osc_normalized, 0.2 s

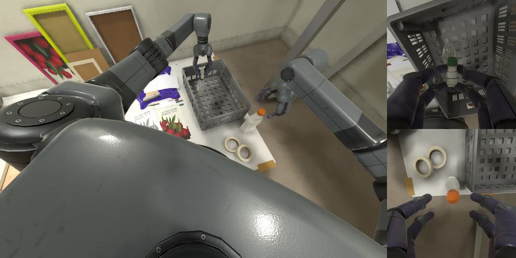R 620 -156 298, 0 0 -100, 72 69 0, 84, tips 22 -52 176, 22 51 176, -22 51 176, -22 -51 176. L 758 290 233, -15 -13 -98, 48 -88 4, 13, tips 22 17 175, 22 -16 174, -22 -17 175, -22 17 174. Camera 100 27 879, 36 18 -92, 45 -89 0

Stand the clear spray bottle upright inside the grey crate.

[0.000, 0.000, 0.000, 0.000, 0.000, 0.000, -0.11, 0.000, 0.000, 0.000, 0.000, 0.000, 0.000, 0.000, 0.000, 0.000, 0.000, 0.000, 0.000, -0.015, -0.024, -0.056, -0.027, 0.026, 0.000, 1.00, 0.000, 0.000, 0.000, 0.000, 0.000, 0.000, 0.000, 0.000, 0.000, 0.000, 0.000, 0.006]
